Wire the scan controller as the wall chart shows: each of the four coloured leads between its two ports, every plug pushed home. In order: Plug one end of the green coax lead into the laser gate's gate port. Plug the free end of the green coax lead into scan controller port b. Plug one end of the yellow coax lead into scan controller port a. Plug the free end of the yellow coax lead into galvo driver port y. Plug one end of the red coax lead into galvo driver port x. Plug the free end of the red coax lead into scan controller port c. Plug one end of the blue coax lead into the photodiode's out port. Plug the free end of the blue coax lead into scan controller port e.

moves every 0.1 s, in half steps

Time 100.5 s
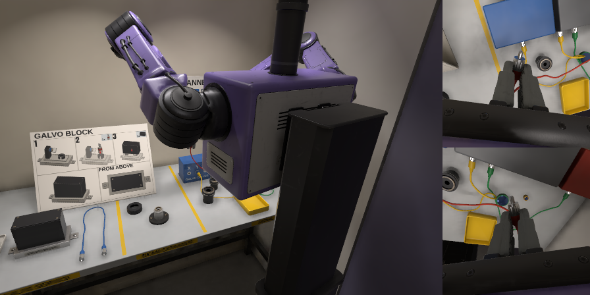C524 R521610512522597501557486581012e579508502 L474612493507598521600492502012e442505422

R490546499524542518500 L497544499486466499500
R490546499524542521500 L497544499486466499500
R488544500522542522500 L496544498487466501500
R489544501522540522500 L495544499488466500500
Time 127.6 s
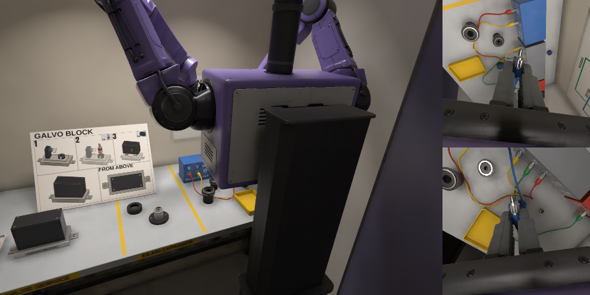C524 R525605494491598516531487594012e570481466 L480578485513594531498469595012e440476403

B496500411
B496500414
B496500418
B496500421
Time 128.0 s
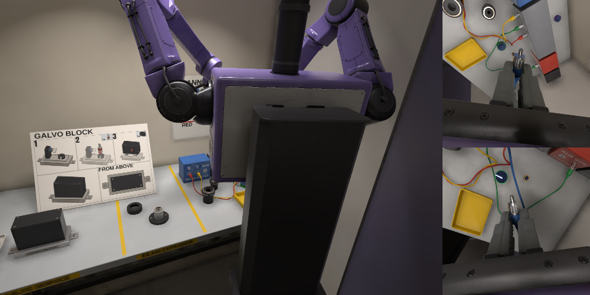C524 R549605492495598518552487584012e587481455 L503578494520594527520469593012e446476424

B496500426
B497500431
B497500438
R498500501 B497500444
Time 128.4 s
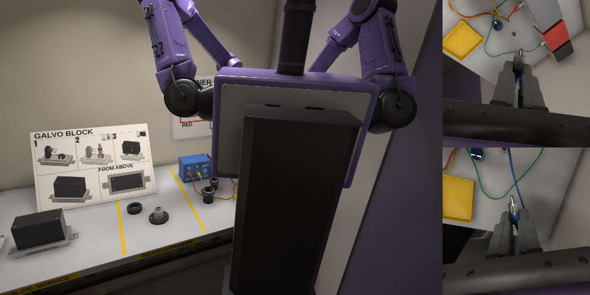C524 R568605487499598519567487573012e599481443 L523578497524594523537469587012e455476440

L497500499 B497500450
B498500456
B499500463
B499500471
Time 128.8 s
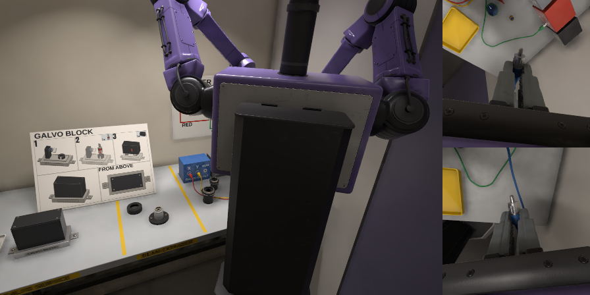C524 R579604482501598519575487565012e605481434 L536578497527594520547469582012e461476449

R498500501 L498500501 B499500479
B499500486
R496500500
hold
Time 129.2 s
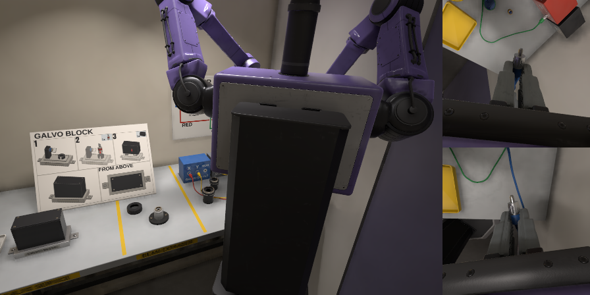C524 R582605480502598519577487562012e607481430 L539578497528594519550469581012e464476452

hold
hold
hold
hold
R497498511 L497504502501502502500
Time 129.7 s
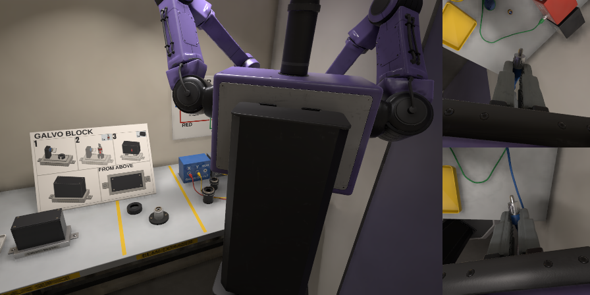C524 R582605480502598518577487562012e607481431 L539578497528594519550469581012e464476452

R492496526502502499500 L495510507502506503500
R484492553502506499500 L487522517505512509500
R478490579503508498500 L482532524509516511500
R472488604505510497500 L474542535511520515500
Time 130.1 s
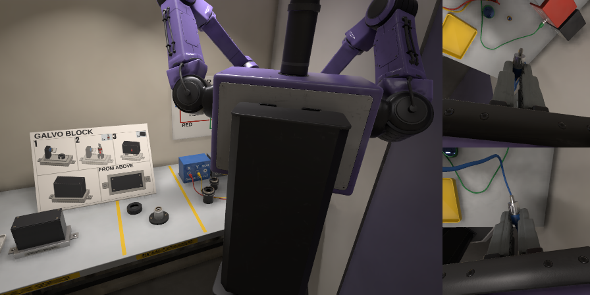C524 R580603489503598519579486560012e606483433 L537582499525595520556469577012e465477453

R469488619505510497500e475542549 L473548541512524516500
R469494628505512497500 L471554546510528517500
R470502632505512497500 L474562547510530517500
R476520631506512499500 L481576552506530515500
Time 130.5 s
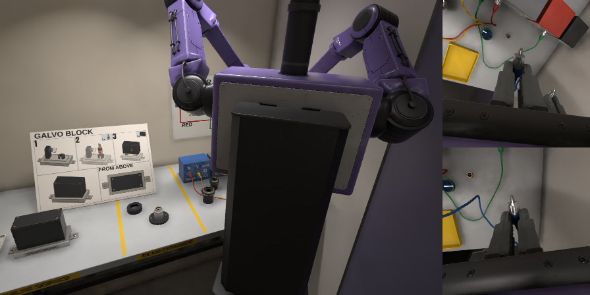C524 R575603506506598521582483555012e603491442 L533589505520595522568470567012e470479459

R480538627506512499500 L491592556502530512500
R488558613505512501500 L503606558496530509500
R493574601504512502500e491614561 L511614560491530505500
R500580588502510503500e493616552 L518616559489528501500
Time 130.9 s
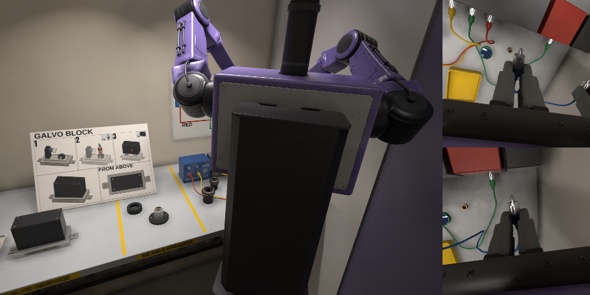C524 R573612527507597522586483549012e599506453 L534607515518597517581476553012e475489473

R501582578502510503500 L518612556490526499500
R503572565502508503500 L517596550492522498500
R500560553501508502500 L514580540493518500500
R502542540e495578515 L510556529495512499500
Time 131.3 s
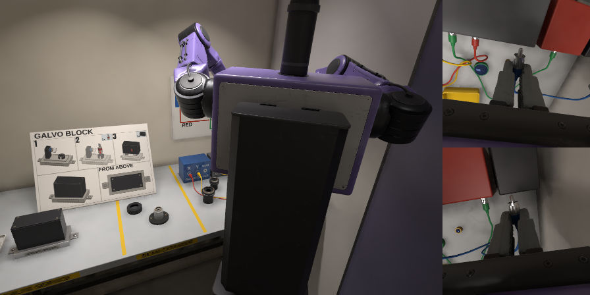C524 R573623538506598521588485544012e598524459 L536623523519598509587479544012e476507485

R503528526e502556508 L505538518497508499500
R503516514e503534505 L502518508499504498500
L502508503
hold
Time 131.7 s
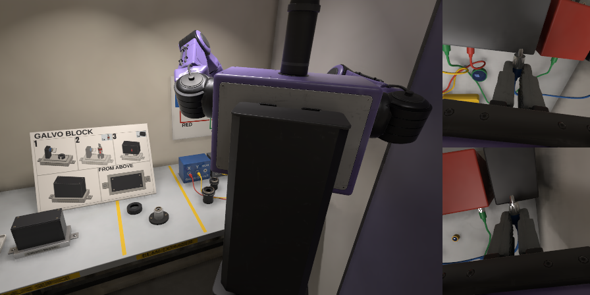C524 R573626540507597522588484544012e598532460 L537627525520598508588479542012e476512487

hold
hold
R506506494501502502500 L505504493500502500500
R511514487 L513512483
R522528474 L525526467
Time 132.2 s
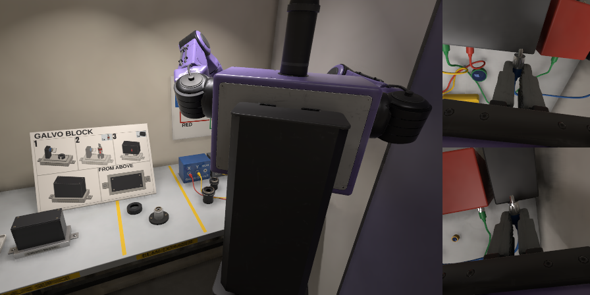C524 R574627540506597522589484543012e598531460 L537627524520598508589478541012e476513488

R530540467500502500500 L534542460500502500500e550508506
R527558471 L532560463500502500500e554524510
R517572481500502500500 L524576477e552540514
R508578493 L513580490500502500500
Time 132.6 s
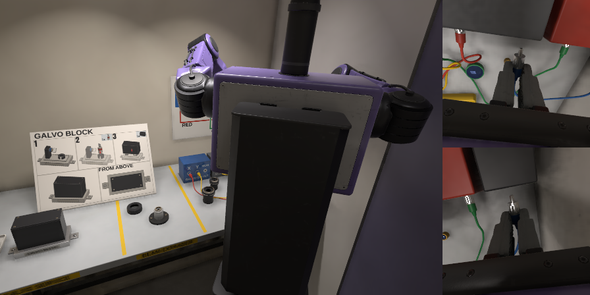C524 R578635535506597522589485542012e601532460 L542635518520598507589479540012e484516489

R503574501 L504576500
R499556505 L497556506
R496536509 L494536513
R495516515 L491516517
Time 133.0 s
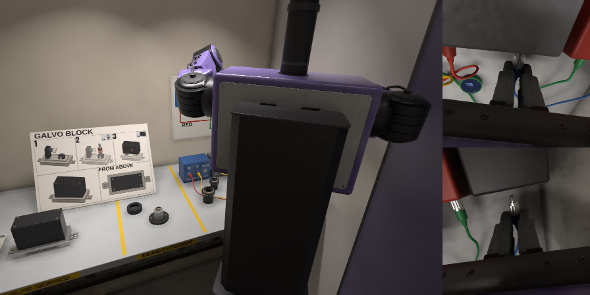C524 R578645536507597522589485542012e600541460 L542646519520598507589479540012e487523491

R492506518 L490506519
R490502522 L490500522
R489502520 L490500522
R490502519 L490500519
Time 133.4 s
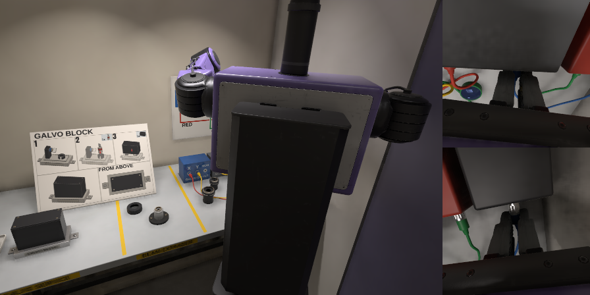C524 R576646538507597521589485542012e597547460 L541647522520598507589479540012e485526492

R493500520 L490500519
L490500519
hold
hold
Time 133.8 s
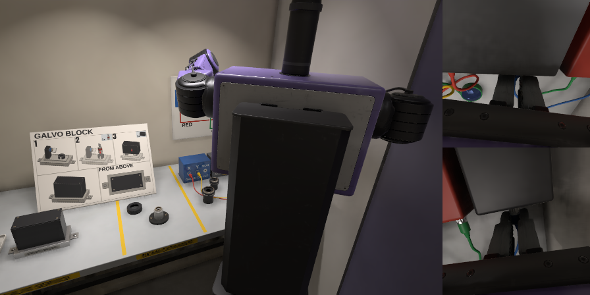C524 R576646539507598521589485542012e596550459 L541647522520598506589479539012e483527492

L495500515
R497500511
hold
hold
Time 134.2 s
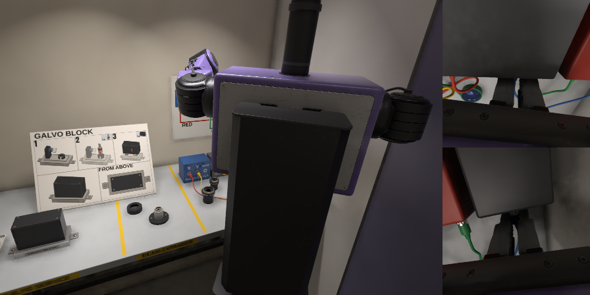C524 R576646540507598521589485542012e595551459 L540647523520598506589479540012e483527492

hold
R495500515 L494500513
R492500518 L493500516
R493500520
hold
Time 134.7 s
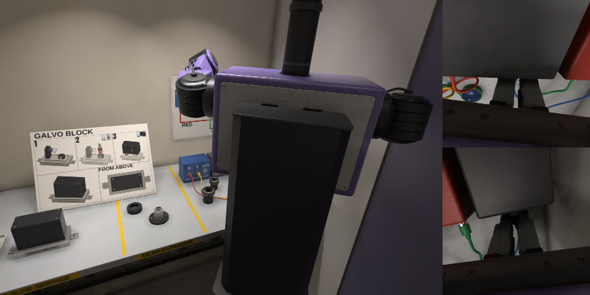C524 R576646540507598520590485542012e594553459 L540647523520598506589479539012e483528492

R497502511 L497498506
R502502503 L502500499
R503502501 L502500496
hold
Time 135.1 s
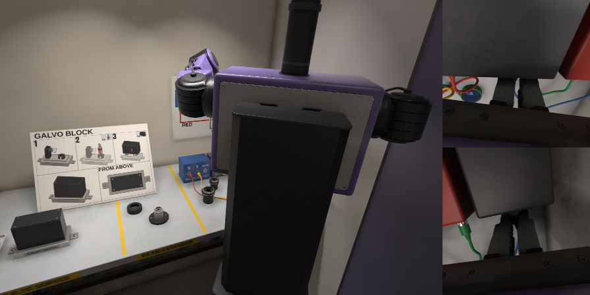C524 R576646540507597522589485542012e596550460 L540647523520598507589478540012e484527492

hold
hold
R501500502 L502498496
hold
hold
